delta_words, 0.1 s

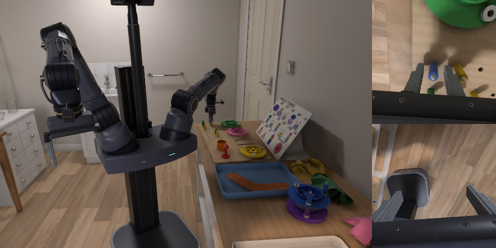R -314 310 616, 0 100 0, -87 0 -50, 110. L 173 610 1732, 0 100 0, 10 0 -99, 34. Base. Camera 1410, -1 34 94, 100 3 0

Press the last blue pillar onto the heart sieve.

R right 0 L near 1 tipaway 0 close 34 B500500500
